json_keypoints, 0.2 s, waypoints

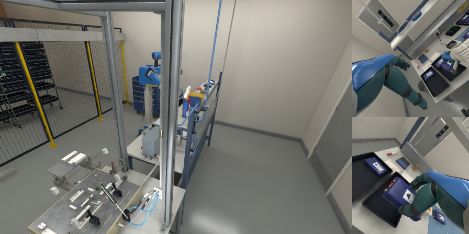R 504 -12 1044, -1 0 -100, 100 7 -1, 58, tips 16 11 125, 22 84 125, 4 84 126. L 382 167 1354, 0 0 -100, -100 0 0, 96, tips 15 12 123, 21 -106 124, 4 -106 125. Base. Camera 1412 -2426 1930, -33 83 -45, 92 39 5
{"right": {"points": [504.5, -11.9, 1164.0, 464.8, -14.5, 1044.3, 542.7, -9.4, 1043.8], "thumb": [15.6, 11.2, 124.6], "index": [21.8, 84.0, 125.5], "middle": [4.4, 84.5, 126.0]}, "left": {"points": [382.7, 167.4, 1473.6, 324.4, 167.4, 1353.7, 440.4, 167.4, 1353.5], "thumb": [15.1, 12.0, 123.1], "index": [21.2, -105.7, 124.2], "middle": [4.1, -106.2, 125.3]}, "base": [0.0, 0.0, 0.000]}

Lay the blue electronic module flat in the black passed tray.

{"right": {"points": [531.0, -9.9, 1127.4, 499.5, -11.7, 1007.3, 562.9, -8.1, 1007.4], "thumb": [17.9, 47.7, 115.6], "index": [20.2, 59.3, 121.5], "middle": [4.4, 70.2, 123.3]}, "left": {"points": [382.0, 167.5, 1473.8, 323.7, 167.6, 1353.9, 439.7, 167.6, 1353.7]}}
